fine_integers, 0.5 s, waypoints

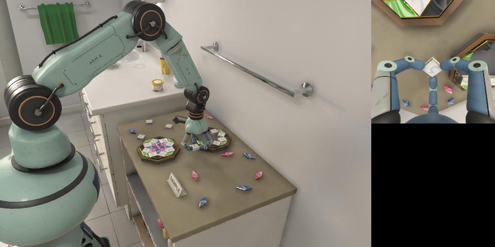R 521 90 48, 0 0 -100, 97 22 0, 33, tips 0 -27 132, 21 11 132, -20 12 132. Base. Camera 73 -761 732, 37 78 -51, 90 -43 -1
52103,9007,4812,-19570,-24538,51,3321,0,-2670,13204,2088,1142,13198,-2008,1188,13171,0,0,0

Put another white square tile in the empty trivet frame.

60419,13004,3914,-19648,-24523,-50,1954,0,-2120,12923,1465,788,12883,-1313,805,12768,-2,-38,0
